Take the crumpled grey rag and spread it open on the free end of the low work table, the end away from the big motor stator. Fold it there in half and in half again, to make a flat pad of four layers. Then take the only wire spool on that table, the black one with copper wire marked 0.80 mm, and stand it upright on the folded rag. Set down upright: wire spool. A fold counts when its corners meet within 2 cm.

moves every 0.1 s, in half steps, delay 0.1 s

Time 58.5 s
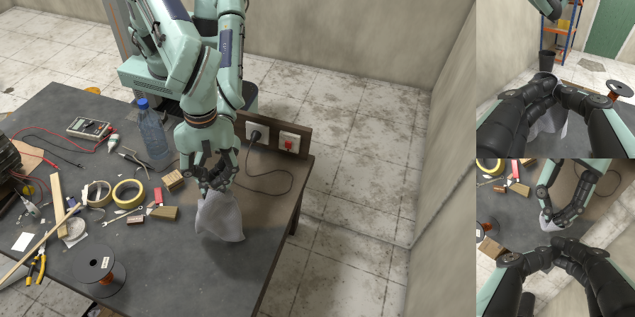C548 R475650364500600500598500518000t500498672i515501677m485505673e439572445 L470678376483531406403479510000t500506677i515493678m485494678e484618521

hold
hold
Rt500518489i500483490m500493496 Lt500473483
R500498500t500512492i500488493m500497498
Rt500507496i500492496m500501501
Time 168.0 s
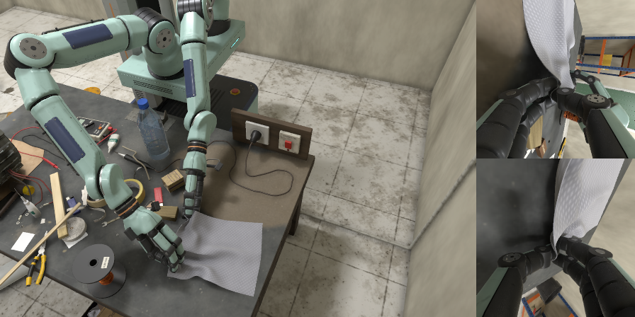C548 R443719347555569453573433488000t500495676i515505677m485503678e361617435 L450716385489545411505411454000t500500674i515494678m485493679e455630517

R499498492
R499498492
R499498492
R499498494
hold
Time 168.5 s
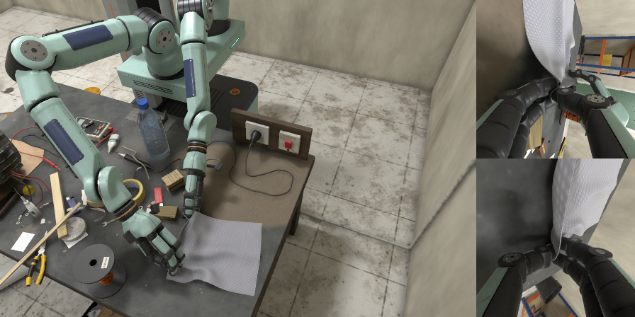C548 R443719345555569453573433488000t500495676i515504677m485503678e361618435 L450716385489545411505411454000t500500674i515494678m485493679e455630517

hold
hold
hold
hold
R498500498
R496498497
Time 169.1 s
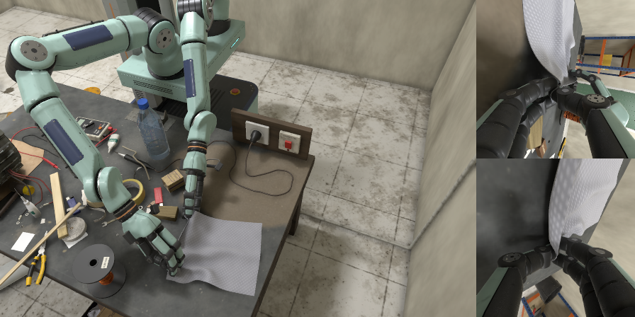C548 R443719345555569453573433488000t500495676i515504677m485503678e361618435 L450716385489545411505411454000t500500674i515494678m485493679e455630517

R496498497
R497498495
R495498495
R495496495
R497496495
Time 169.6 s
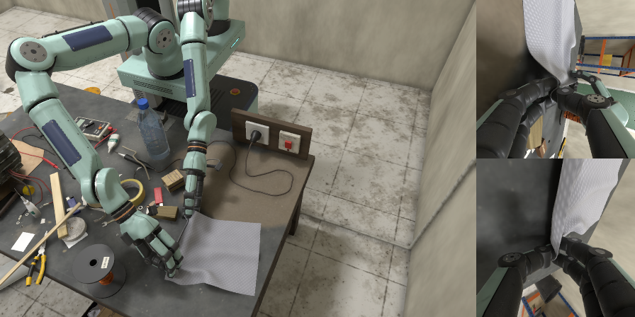C548 R441718344555569453573433488000t500495676i515504677m485503678e361619435 L450716385489545411505411454000t500500674i515494678m485493679e455630517

R497498495
R497498495
R495496495
hold
R498498498
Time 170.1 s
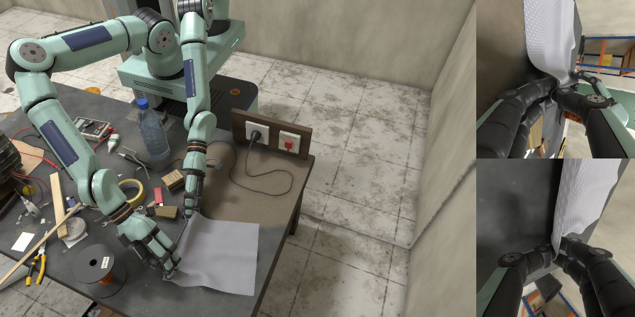C548 R440718343555569453573433488000t500495676i515505677m485503678e360620435 L450716385489545411505411454000t500500674i515494678m485493679e455630517

hold
hold
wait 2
R502496502496506501500 L500496502
R504492503493512505500 L500492502499500504500
R504482503497508508500 L500486500498500510500
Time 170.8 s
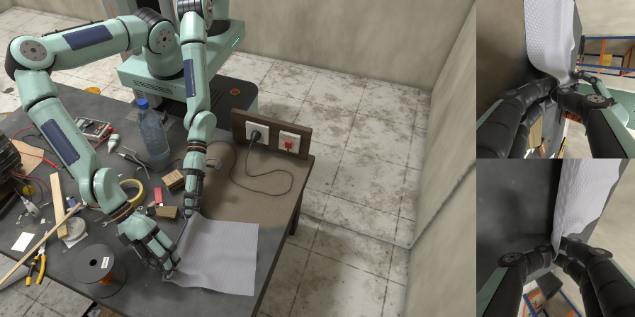C548 R441717343552569449574434486000t500495676i515505677m485503678e364614434 L450715385488544411506411455000t500500674i515494678m485493679e456630517

R502476500502500511500 L502482500498500516500
R502472498506496513500 L500476502497498522500
R507468497508494515500 L502474502496496526500
R504470499507496517500 L502476502497494530500
R504472499505498519500 L504478501499492532500
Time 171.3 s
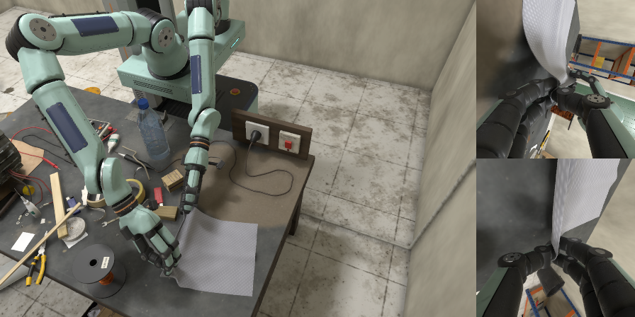C548 R441710343544577454582444485000t500495676i515504677m485503678e374601434 L450710385483539410526413458000t500500674i515494679m485493679e464626517

R507472497503498521500 L504478499501490533500
R509474497505500521500 L506482499501488535500
R512476498505500521500 L512482500502486537500
R518478499504500523500e571462499 L514484500504486537500
R519482497504500523500e573470497 L518484499504486539500
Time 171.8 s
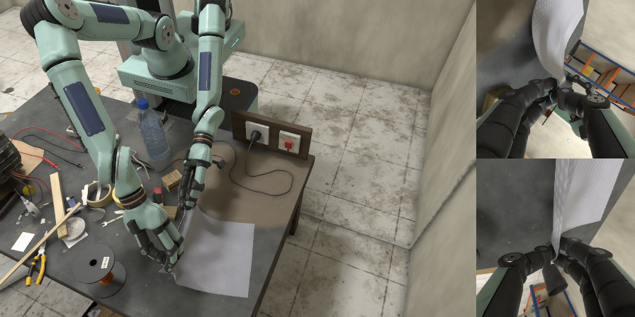C548 R444704342529585457591461484000t500495675i515504677m485504678e392589433 L453705385482535408557428462000t500500674i515493679m485493679e472624518

R523482496504500523500e573476497 L521488497504486541500
R523486496503500521500e565482498 L521490497504488537500
R519490497503500519500e553490496 L516492499506490529500
R511494498502502514500e537494498 L511496498505494521500
R506496499501502508500e523498498 L508498499502496512500
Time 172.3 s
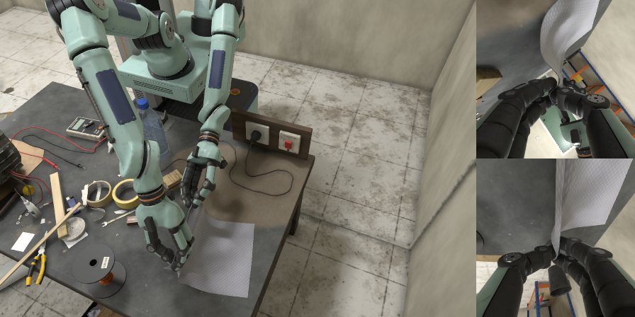C548 R448701341514590459596478483000t500496675i515505677m485504678e407584433 L457702384481533407580450466000t500500674i515493679m485493679e482626519

R504498499 L504502501501498506500
L502498500
hold
hold
L500500502
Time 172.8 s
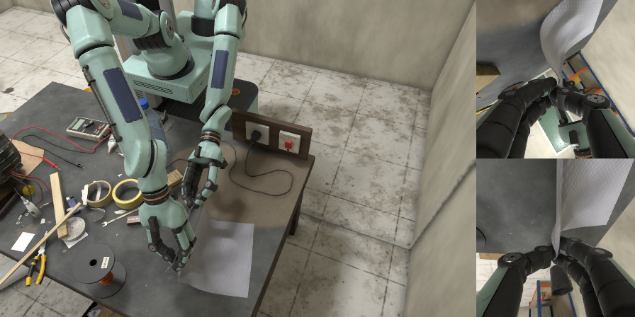C548 R449701341513591459596479483000t500496675i515505677m485504679e408584433 L458702384481533407581452467000t500500674i515493679m485493679e483626519

hold
hold
hold
hold
L500500500
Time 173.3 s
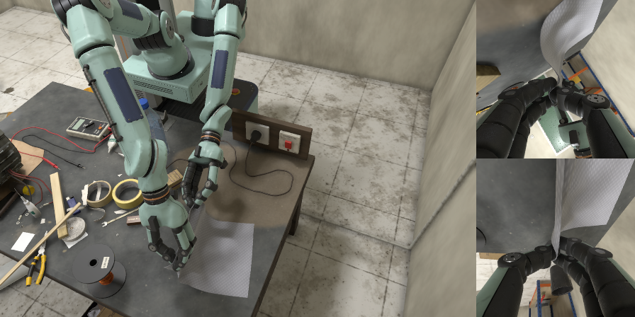C548 R449701341513590459596479483000t500496675i515505677m485504679e408584433 L458702384481533407581452467000t500500674i515493679m485493679e483626519

hold
hold
hold
hold
hold
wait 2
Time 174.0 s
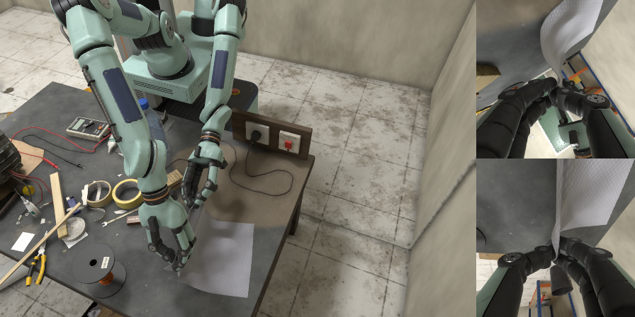C548 R449701341513590459596479483000t500496675i515505677m485504679e408584433 L458702384481533407581452467000t500500674i515493679m485493679e483626519

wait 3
R504498499502498502500 L502500500501498504500
R511498498501496504500 L506500501501496508500
R517500495501496508500 L511500498502494512500
R521502495502496511500 L515500496503492517500
R532500493502496512500 L519498493506490523500
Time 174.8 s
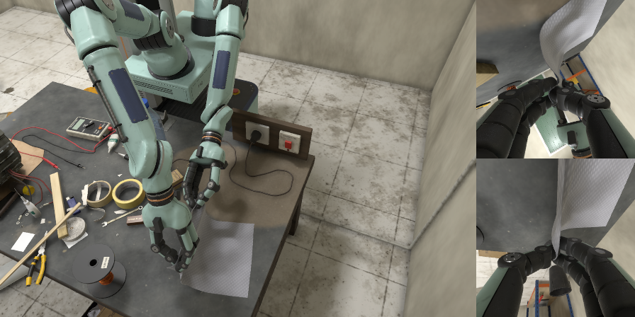C548 R452701340509591460598484486000t500496675i515505677m485504679e412585432 L460702384482533407587460470000t500500674i515492679m485493679e485627519

R538498490503494517500 L526498492507486530500
R542500488503494521500t500526484 L532500491507484533500
R542500488502496523500 L532502493509484536500
R542502490502498525500 L535502493508484538500e524516504
R535508493500500526500 L537502494508484540500e519512505
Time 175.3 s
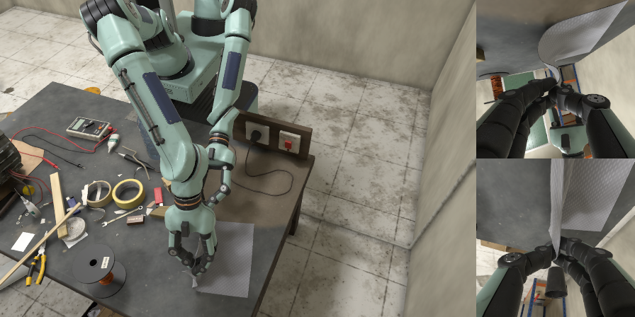C548 R463701337494593463599503490000t500496675i515505677m485506679e426591428 L468702381485535407598491481000t500500674i515492679m485493679e492632520

R539508496498500526500 L535506495510484540500e516512502
R541506496496500528500 L537506498510484538500e515508504
R539512498496500528500 L535512499510482538500e515510504
R537514498494500527500 L535512499510480538500e510510502
R535518497494498527500 L531516499510478538500e494506497
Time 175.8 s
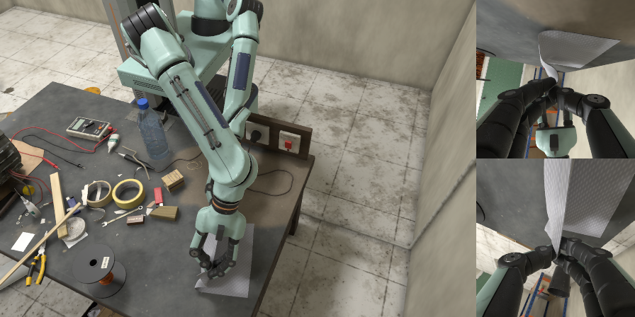C548 R472704337471587461596527490000t500496675i515505678m485505678e446600427 L477705381487538408596528498000t500500674i515492679m485493679e496635521

R535524497493498529500 L531518497510476538500e486504496
R537528498493496529500 L527520498510474538500e479502493
R531530497493496529500 L527520498508472538500e475504490
R531532497494496527500 L521524497508474538500e477510492
R526532500494496527500 L523524498509474536500e481514493
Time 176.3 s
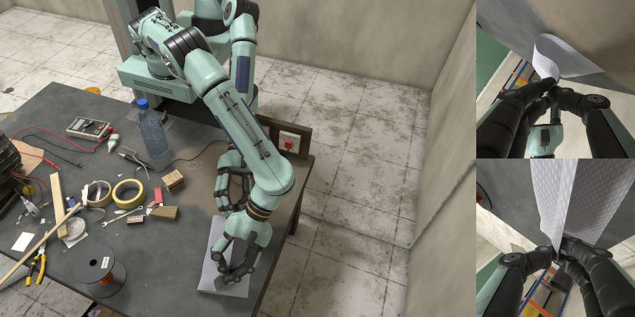C548 R481710336452575455586550491000t500497674i515505678m485505679e465616429 L485711380494542409578559522000t500500674i515492679m485493679e492637520

R522532499492494523500 L518526499509476532500e483514495
R516530499493496519500 L514522498506480527500e484514498
R512526500493496517500 L512520500504484523500e486514496
R512522500496496514500 L508518499505488519500e488508496
R508512499497498508500 L506510501502490511500e489508494
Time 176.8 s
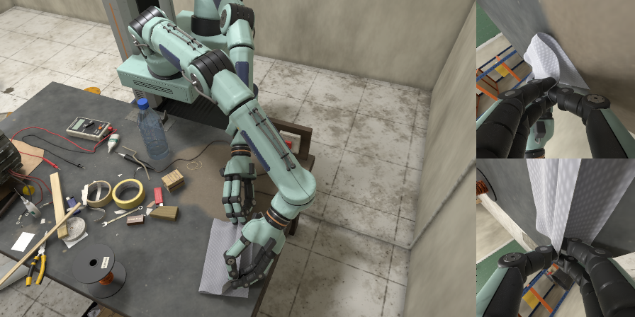C548 R485717336442564450577563492000t500497674i515505678m485504679e476631432 L489717379498546411556574537000t500500674i515492679m485493679e488641519

R504510499497498504500 L504506501501494506500e492502499
R500504498498498502500
hold
R500500500 L500500500
hold
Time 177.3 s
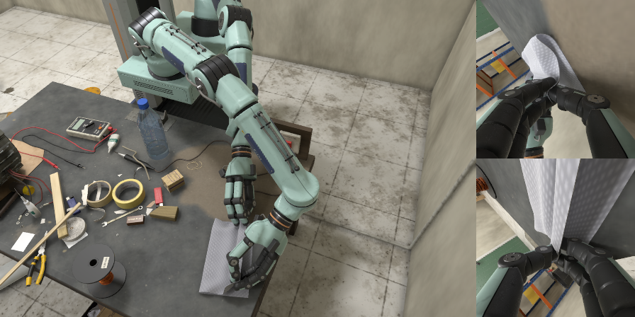C548 R485719335441562449576564491000t500497674i515505678m485504679e477634432 L489718379499547412553575539000t500500674i515492679m485493679e487642518

hold
hold
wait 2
R498498500t500523486i500479489m500478488
R496496499t500507494i500494495m500493494
R496496499t500483501i500515499m500515499
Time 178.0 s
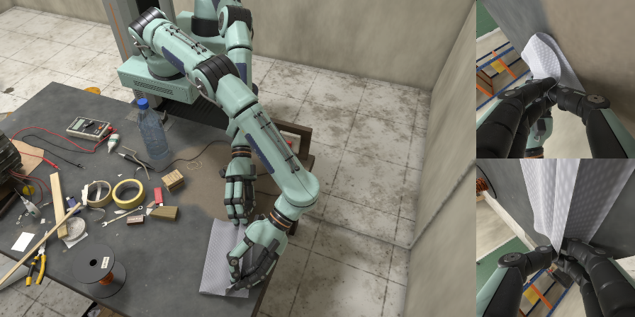C548 R485719335441563449576564491000t500497674i515506678m485504679e476633432 L489718379499547412553575539000t500500674i515492679m485493679e487642518

R496496501t500476502i500523500m500526500
R496496501t500469504i500526501m500527501
R496494501t500480502i500517501
R496496501t500492500i500506500m500506500
R496496501
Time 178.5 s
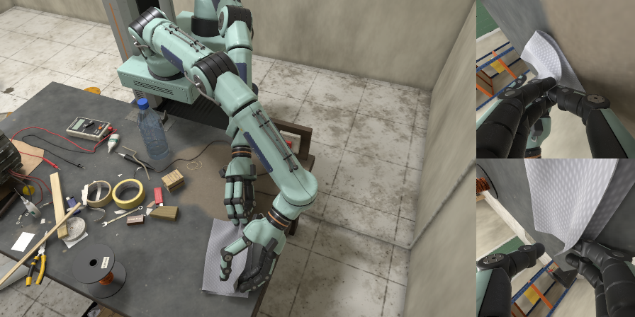C548 R484718336441563449576564491042t500467677i515531678m485531678e476631432 L489718379499547412553575539000t500500674i515492679m485493679e487642518

R496496501t500502500i500499500
R496496499
R496496499
R496496501
R496494501
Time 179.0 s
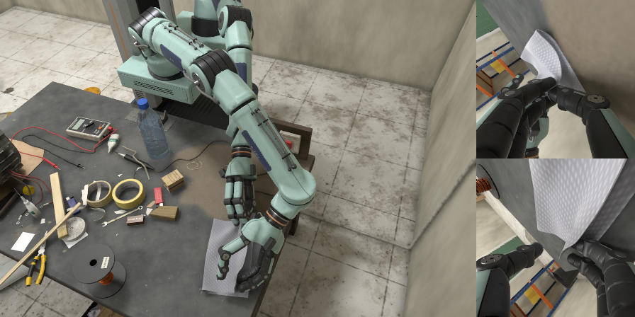C548 R483717336441563449576564492041t500468677i515531678m485531678e475629432 L489718379499547412553575539000t500500674i515492679m485493679e487642518

R496494499
hold
hold
R500500502
hold
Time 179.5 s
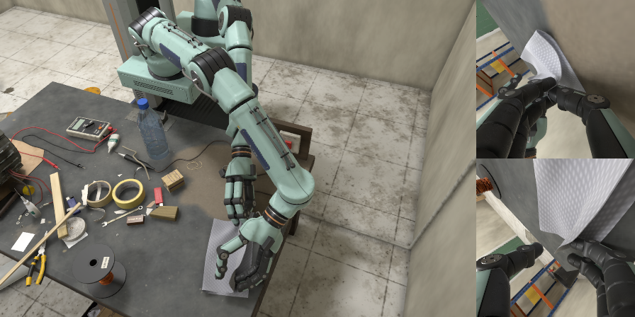C548 R482716336441563449576564492040t500468677i515531678m485531678e475628432 L489718379499547412553575539000t500500674i515492679m485493679e487642518

hold
hold
R500500500
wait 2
R508494501501500494500
R518488503504500486500
R524484502505502483500
R526482502503502480500
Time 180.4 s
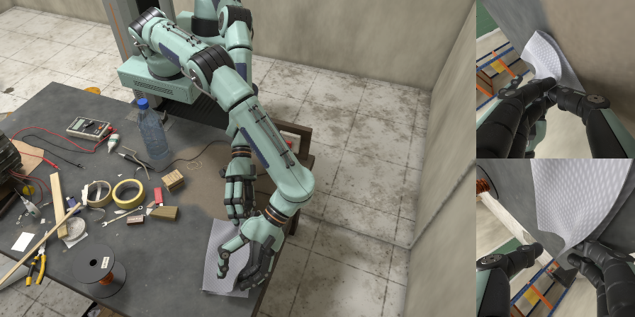C548 R485715336445567450580560492040t500468677i515531678m485531678e473625431 L489718379499547412553575539000t500500674i515492679m485493679e487642518

R528478502504502476500
R524470500506502473500
R519458497507500471500
R511446496507502467500
R505438493508502465500
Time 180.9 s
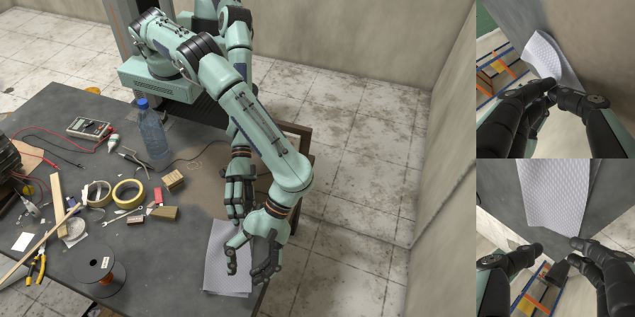C548 R492707336462580454592540493040t500468677i515531678m485531678e464612430 L489718379499547412553575539000t500500674i515492679m485493679e487642518

R504438490509502467500
R503448492509500471500
R501460494506500477500
R498476498502502486500
R500490500501502494500
